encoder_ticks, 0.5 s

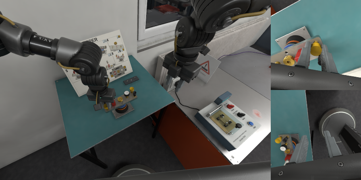R joints 125 28 -107 127 -71 24 63, 419 -182 272, 0 0 -100, -82 -57 0, 36. L joints 105 14 -116 116 -64 3 -3, 444 112 115, 1 0 -100, 21 98 0, 22. Torso joints 751. Base. Camera 126 -6 621, 63 -5 -78, -9 -100 0
3468,2369,826,3496,1240,2320,2770,36,3242,2210,733,3367,1319,2087,2019,22,751,0,0,2048

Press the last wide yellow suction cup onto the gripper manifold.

3467,2369,826,3496,1240,2319,2770,36,3242,2210,732,3366,1319,2088,2018,36,751,0,0,2048
